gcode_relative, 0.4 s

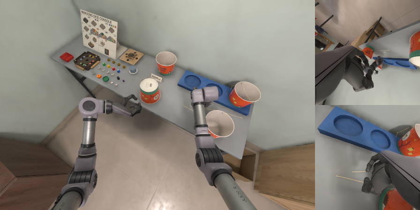R 611 -277 864, -16 30 -94, 64 -70 -33, 7, tips 16 30 109, 22 61 110, 5 43 74, -11 40 66, -27 37 60. L 524 91 1075, 67 -74 -3, 60 52 61, 9, tips 16 -28 108, 22 -59 109, 5 -44 73, -11 -40 64, -27 -37 58. Base. Head 0 62. Camera 224 0 1596, 47 0 -88, 0 -100 0

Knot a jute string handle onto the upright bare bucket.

T1 G91 G1 X7.5 Y39.1 Z-14.3 A-14.9 B-7.6 C-15.9 S6.0
T1 M100 (thumb) 0.0 7.1 1.0
T1 M100 (index) -0.1 1.5 1.3
T1 M100 (middle) 0.0 0.0 1.9
T1 M100 (little) 0.0 0.0 1.3
T2 G91 G1 X0.0 Y0.0 Z0.0 A0.0 B0.0 C0.0 S5.8
T2 M100 (thumb) 0.1 -3.4 0.4
T2 M100 (index) 0.0 0.0 -1.5
T2 M100 (middle) 0.0 0.1 -2.0
T2 M100 (ring) 0.0 0.0 1.1
